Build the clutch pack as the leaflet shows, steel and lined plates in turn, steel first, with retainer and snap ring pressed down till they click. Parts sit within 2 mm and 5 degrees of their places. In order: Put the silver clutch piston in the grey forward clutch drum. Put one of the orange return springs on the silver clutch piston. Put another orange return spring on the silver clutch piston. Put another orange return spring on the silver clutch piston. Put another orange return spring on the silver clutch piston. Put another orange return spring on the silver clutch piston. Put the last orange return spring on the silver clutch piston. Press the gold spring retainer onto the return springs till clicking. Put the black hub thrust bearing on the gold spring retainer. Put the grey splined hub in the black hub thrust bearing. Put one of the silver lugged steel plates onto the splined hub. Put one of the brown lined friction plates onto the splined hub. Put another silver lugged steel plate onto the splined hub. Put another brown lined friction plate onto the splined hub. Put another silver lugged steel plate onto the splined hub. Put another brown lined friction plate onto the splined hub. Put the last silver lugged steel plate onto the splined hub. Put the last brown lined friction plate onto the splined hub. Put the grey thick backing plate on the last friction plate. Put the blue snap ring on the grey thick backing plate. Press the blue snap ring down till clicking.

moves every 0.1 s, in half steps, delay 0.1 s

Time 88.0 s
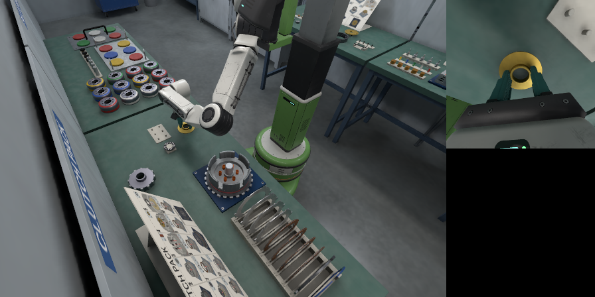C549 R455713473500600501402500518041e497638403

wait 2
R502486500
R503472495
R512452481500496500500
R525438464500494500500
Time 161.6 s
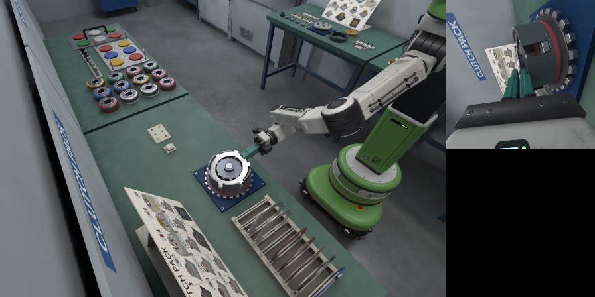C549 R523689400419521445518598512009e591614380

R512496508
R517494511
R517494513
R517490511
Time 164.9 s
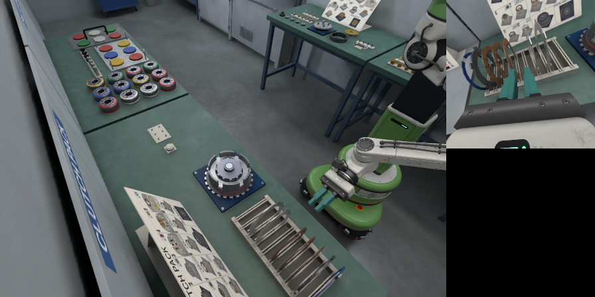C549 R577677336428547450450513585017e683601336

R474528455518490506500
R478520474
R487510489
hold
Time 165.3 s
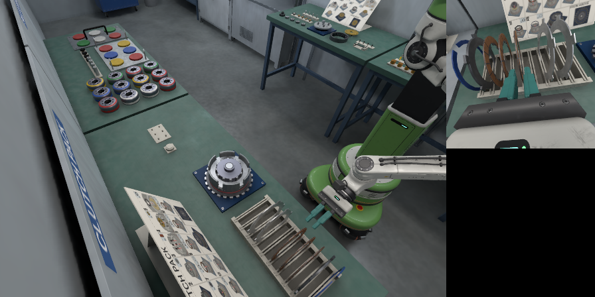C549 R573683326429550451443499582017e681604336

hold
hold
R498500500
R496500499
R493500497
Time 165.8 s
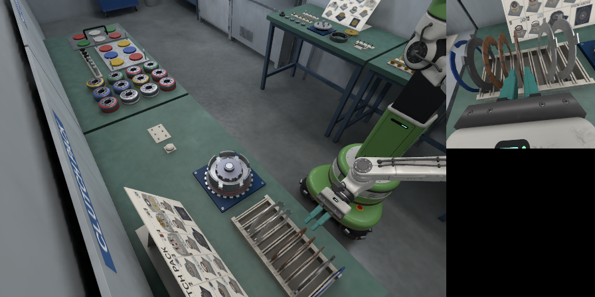C549 R572683325429550451443500582017e680604336

R493502495498498500500
R493504495
R491504496
R493504495
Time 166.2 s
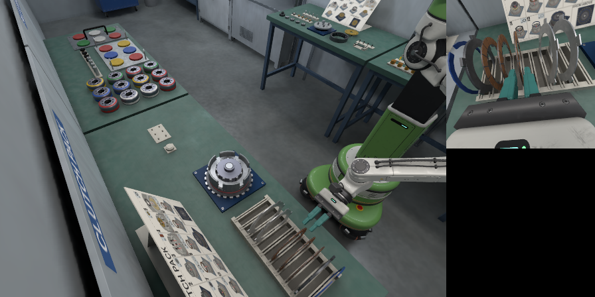C549 R571684324429550450443500582017e678605336

R493504495
R495504497500500500482
R495502497
hold
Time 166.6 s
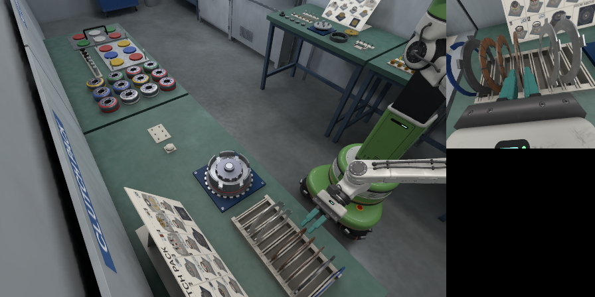C549 R569685323429550450442500582017e677606336

hold
hold
hold
hold
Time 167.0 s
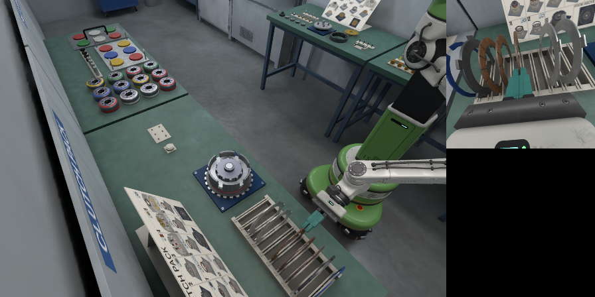C549 R569685323429550450442500582003e677606336

hold
Re507508503
Re518524508
Re523532511
R500494500e523524509
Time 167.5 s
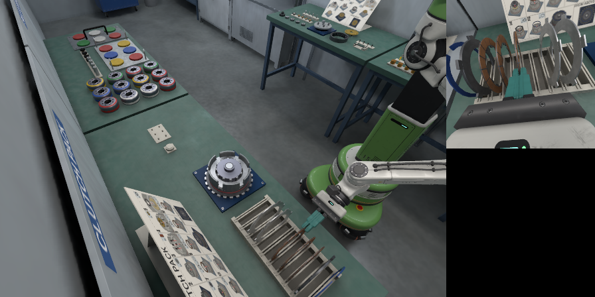C549 R569685323429550450443500582003e678608337

R500482500e515504503
R498466500e509482496
R498446500e507464492
R498430502496504501500
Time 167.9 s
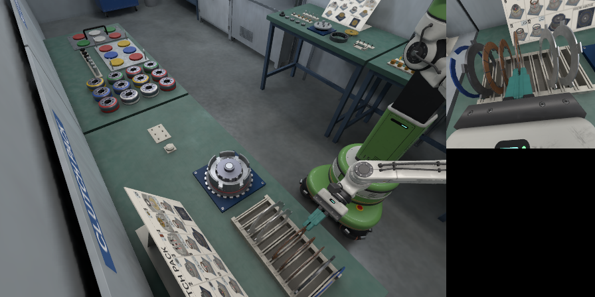C549 R569681323429550450442500582003e681609337

R499416504487508497500e515452493
R496406509478514493500e524468499
R488402519471516490500e525484501
R480404531467518489500e515502503
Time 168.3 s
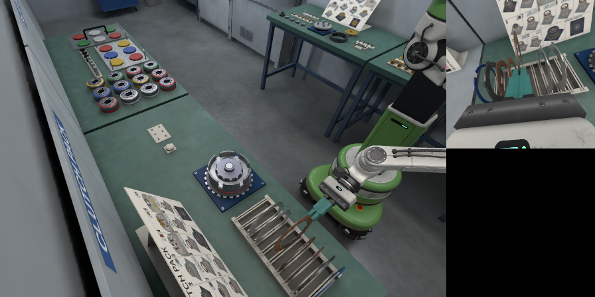C549 R568663324428548450449511585003e684599336

R471414545467518489500e497518503
R464428559469516489500e472506494
R457444573469516489500e440490489
R451462583467516489500e417486488
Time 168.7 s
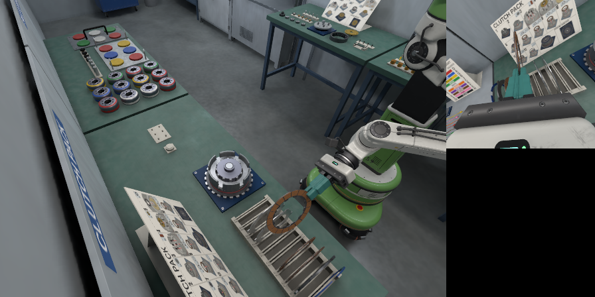C549 R562647335426543448461535585003e682599336

R448478587467516489500e400492493
R448490589467516489500e395498499
R448500589466516487500e385502509
R448508589466514487500e380502514
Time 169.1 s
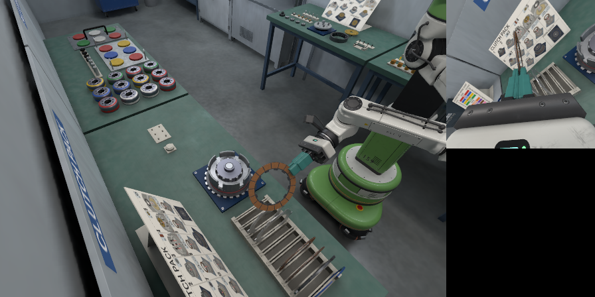C549 R551643352424537447475558578003e663597334

R448516589466514487500e370492525
R448520589464514487500
R450524589464514487500
R452530587466512487500
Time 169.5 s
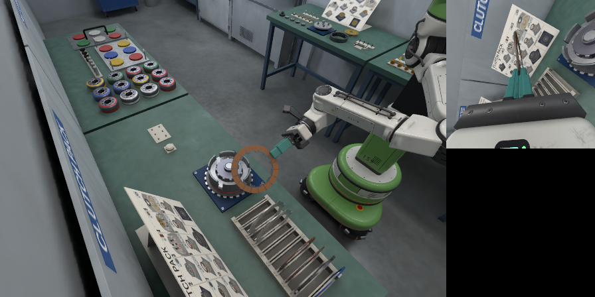C549 R541646371422532446489577563003e637596339

R453536582466512487500
R452544580466512487500
R455552575466510487500
R460562568464510487500
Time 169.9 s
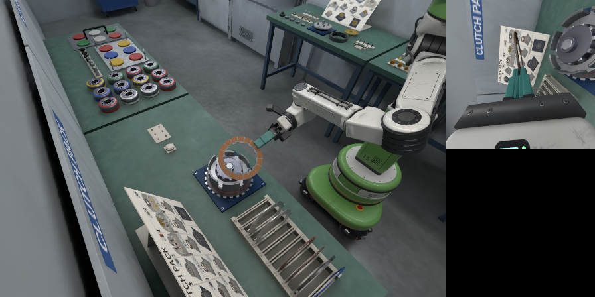C549 R530655388420527446501590543003e614600351

R468574558464510485500
R475582546466510487500
R483586533471508488500
R490578521477506491500e479548546
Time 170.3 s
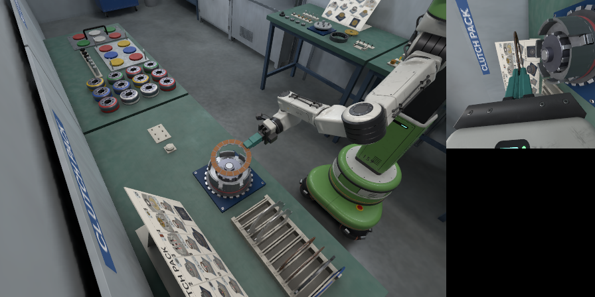C549 R524671399419521445513597519003e599607366

R496556509
R500534502496500499500
R500514500
hold
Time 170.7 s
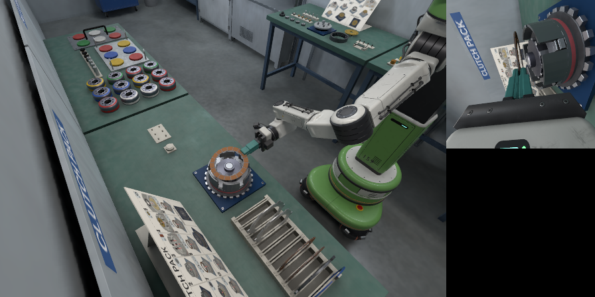C549 R523682401419519445516598511003e596615373

hold
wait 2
R502502502
R504508501500502500500
R504514501
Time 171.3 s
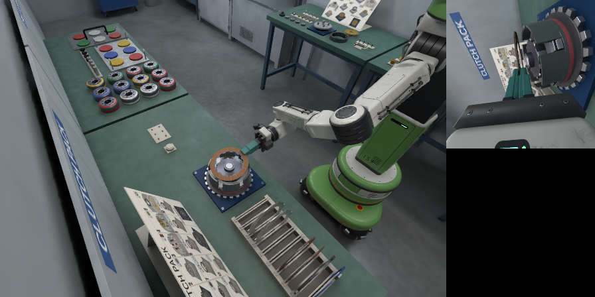C549 R523682401419520445516598511003e596616373

R502516500
R500518500
R500518500500500502510
R500514500500500502506
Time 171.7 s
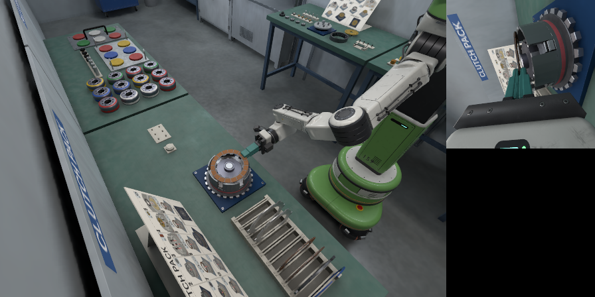C549 R523686401418520446517598511003e596618374

R500512500
hold
R502502502
R507496505
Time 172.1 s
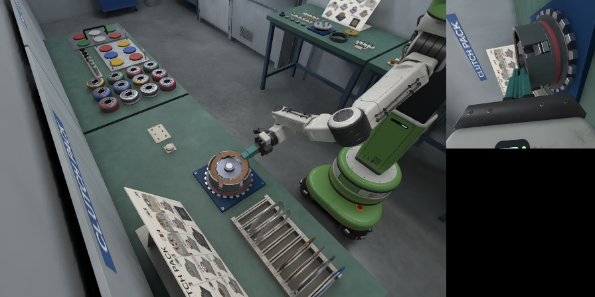C549 R523688400418520446516598511003e597620375

R512496510
R517494513
R520492514
R517490511
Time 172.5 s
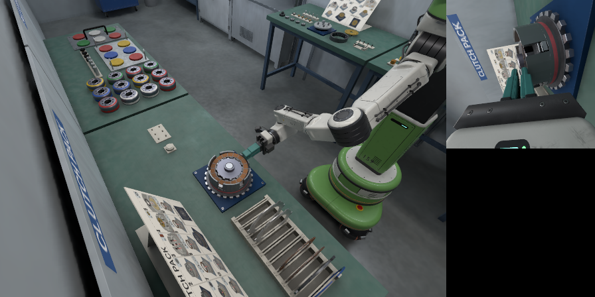C549 R526688402418520446516598511008e597620375

R514488509
R509492504
hold
hold
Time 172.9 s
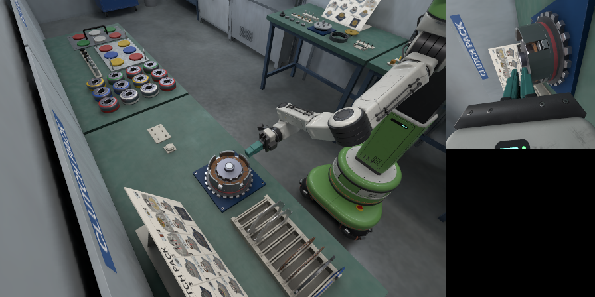C549 R528686404418520446516598511008e597619375

hold
R507488503507498503510
R515476501515496505500
R523466493525494509500
R531464483532492513500
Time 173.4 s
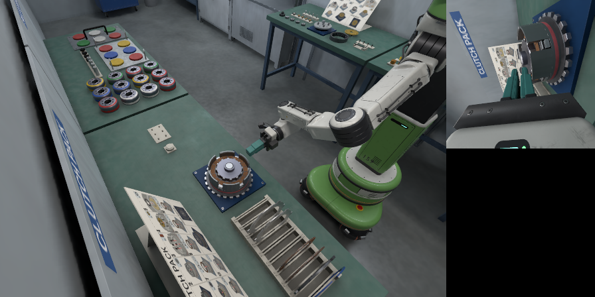C549 R529684404419521446514598516008e598618373

R537468471534490515500
R537474465534490515500
R536482459534490515500
R537486455534488513500e568506446
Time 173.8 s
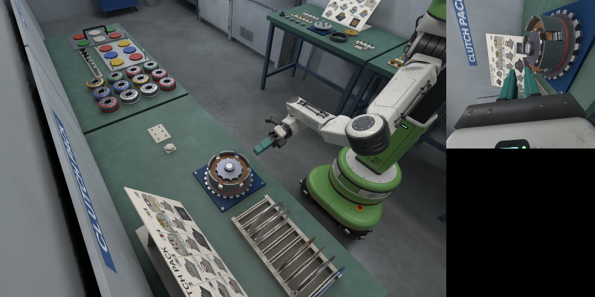C549 R536677399420526446503592539018e606617363

R537490453534488513500e573508449
R534494451534488515500e572504453
R534496451534488515500e572502457
R534496451534488513500
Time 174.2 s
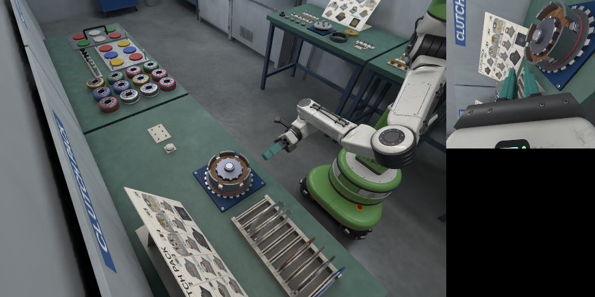C549 R544675389422531447491579560018e620617352

R534496449534486513500
R532498450534486513500
R532500450534486513500
R531502448532486513500
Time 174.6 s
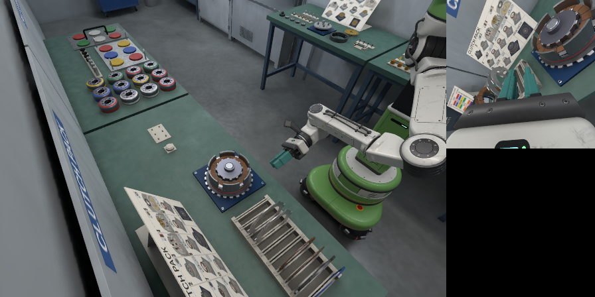C549 R551675379423537447477561576018e636617344

R529502446532484513500
R527504447534484513500
R525504447534484513500
R523506446531484511500
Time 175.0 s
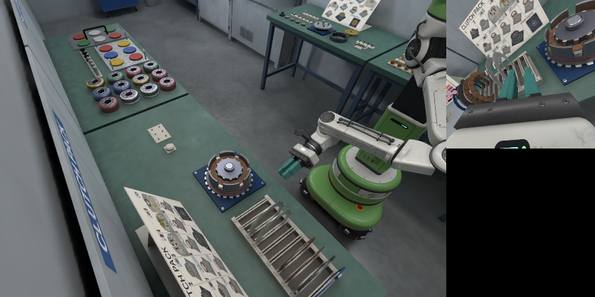C549 R557675368425542449463538585018e652617340

R516508443531482511500e565506498
R510512443531482511500
R500518445532482513500
R491522451527484512500
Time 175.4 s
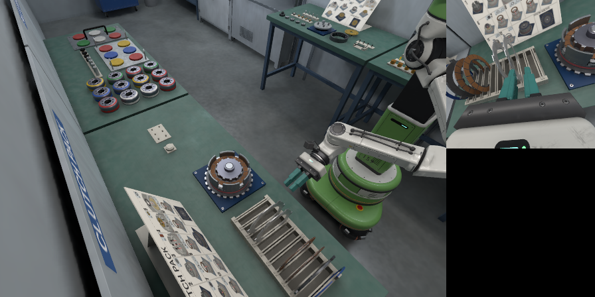C549 R561677356428547449450515585018e666618339

R484520463518488506500
R481516478
R488510490
R495502497
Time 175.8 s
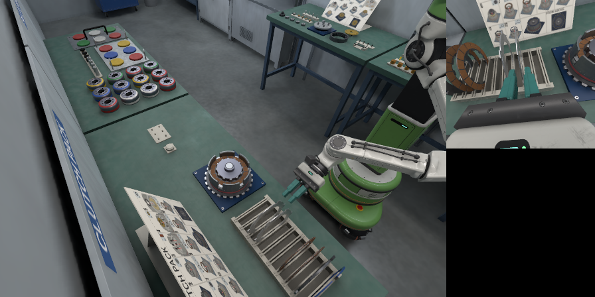C549 R558682348430550450442501582018e668620340

hold
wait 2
R500500500500500502500
R496502499
R493504495
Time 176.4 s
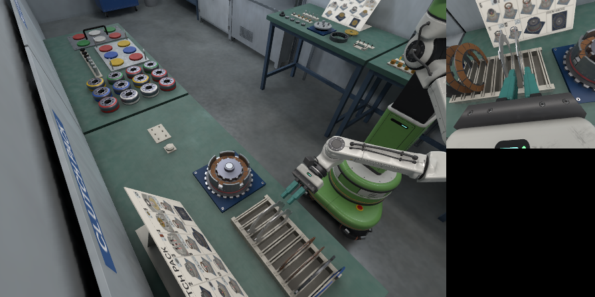C549 R557682348429550450443500582018e667621340

R491504496500502500500
R493504495
R493504495
R492506493
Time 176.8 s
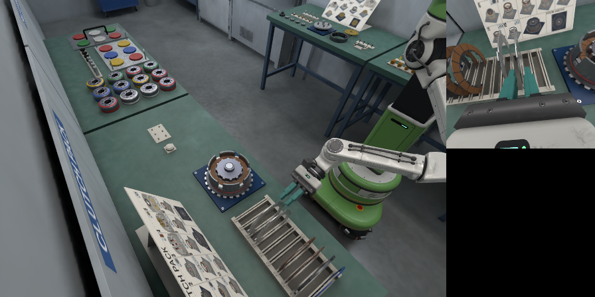C549 R555683347429550451443500582018e666621340

R492506493
R493504495500500500482
R493502497
R496502499
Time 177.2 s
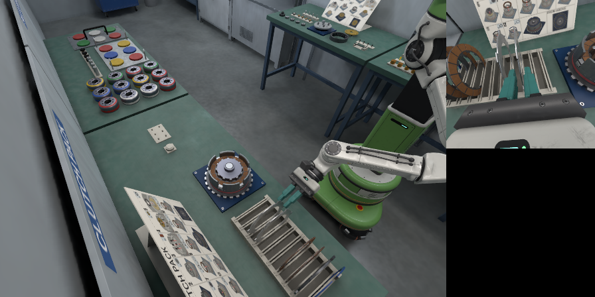C549 R554684346429550451443500582018e665621340

hold
R500500500
hold
hold
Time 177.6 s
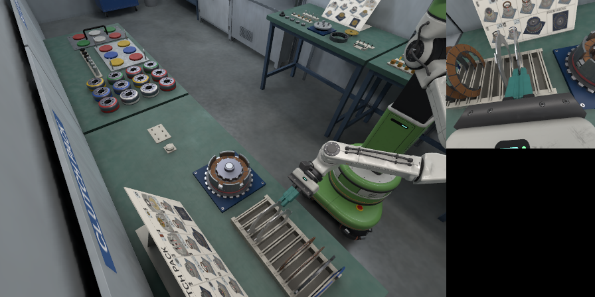C549 R553685345429550451443500582002e665621340

hold
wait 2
R500484500
R500468500
R500446500500500502500
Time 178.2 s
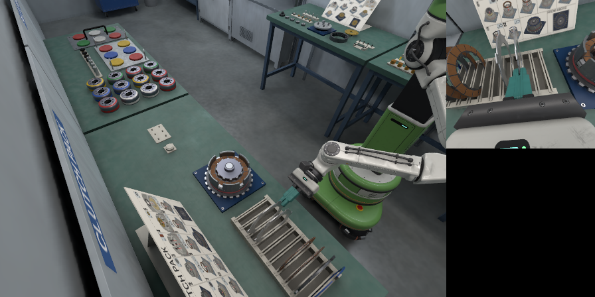C549 R554684345429550451443500582002e665621340

R498436502498502502500
R494432510487508499500
R490438519476514493500
R482450531467518489500
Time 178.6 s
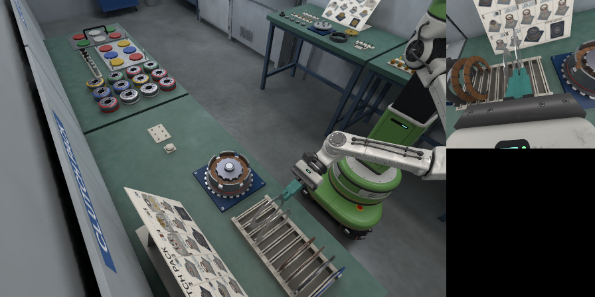C549 R553672346428549451445503583002e664612337

R475464543464518487500
R471478554464518487500e435486504
R471488556467518489500
R472494557467518489500
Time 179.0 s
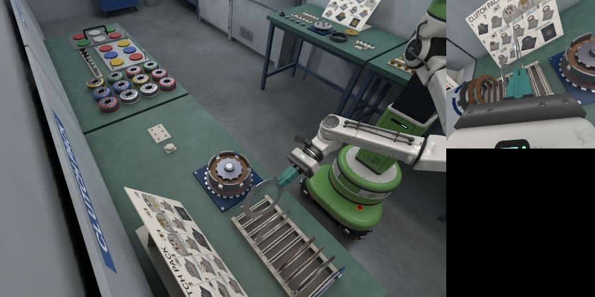C549 R548664354426544449457528586002e653605336

R469498556464516487500
R469500556464516487500
R469502556464516487500
R471504556464514487500
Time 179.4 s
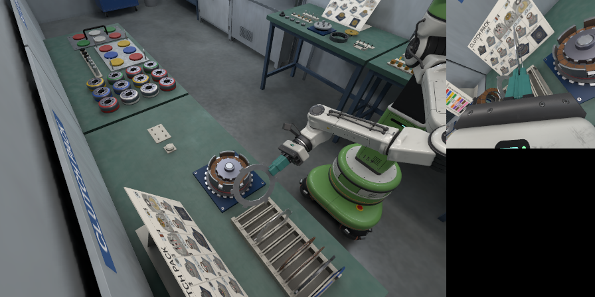C549 R542664366424539448471552581002e637604340

R469506556464514487500
R471508556464514487500
R471510556462512488500
R471512556462512488500
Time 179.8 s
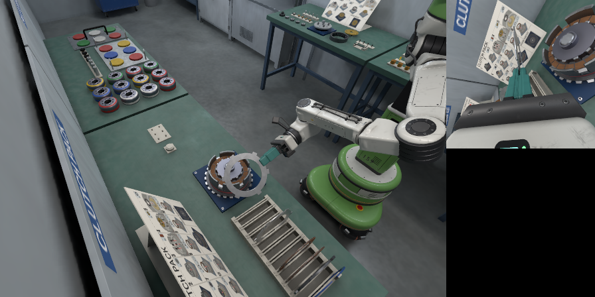C549 R536665377422533447485573567002e621603347

R471514556464512487500
R473514553464512487500
R472518551464510485500
R474524549462510486500
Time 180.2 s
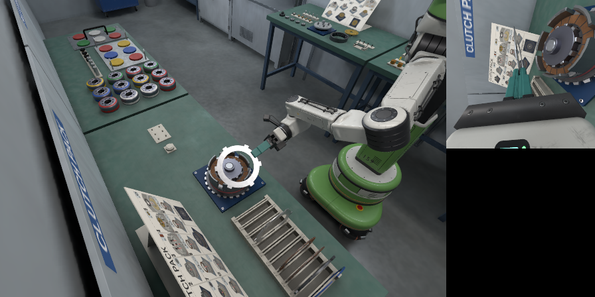C549 R530668388420526446498589546002e606604358

R476530548462510486500
R480538541464508487500
R483544533466506487500
R490542519478504493500
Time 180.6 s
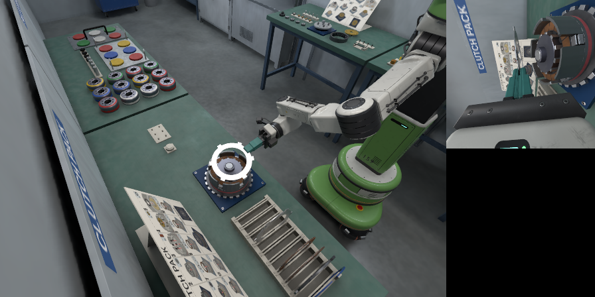C549 R525675398419520445510597521002e594607371

R496534511491504496500
R500518502
R500506500
hold
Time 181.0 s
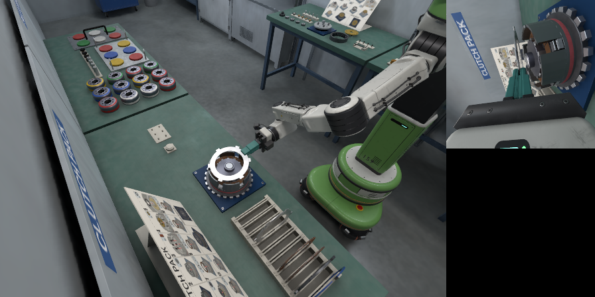C549 R523682401418519445515598511002e592611377

hold
R502498502498500502500
hold
hold
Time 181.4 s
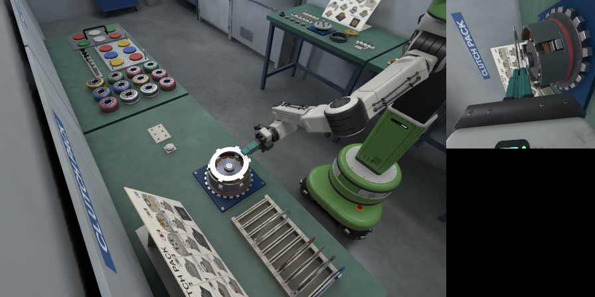C549 R523682401418518445515598511002e592611377

R500502500498498500500
R500508500
R500514500
R500514500
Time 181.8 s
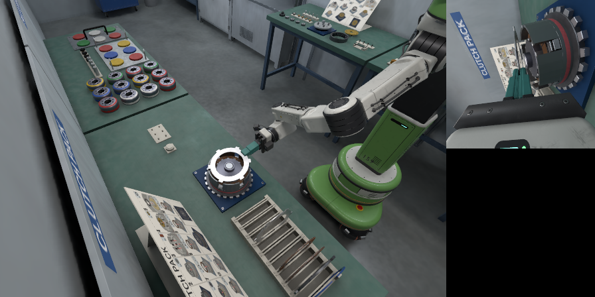C549 R523684401419518444515598510002e591612378

R500514500
R500516500500500500510
R502514500500500500507
R502510500
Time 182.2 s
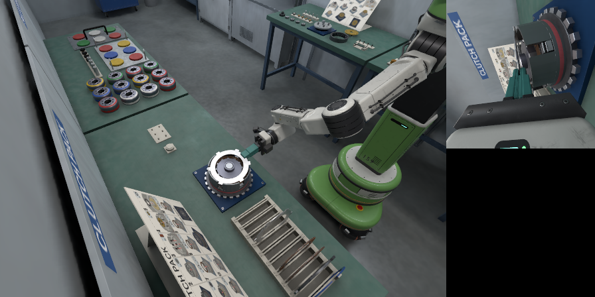C549 R523687400419518444515598510002e592615379

R500504500
R500502502
R505500505
R512496508
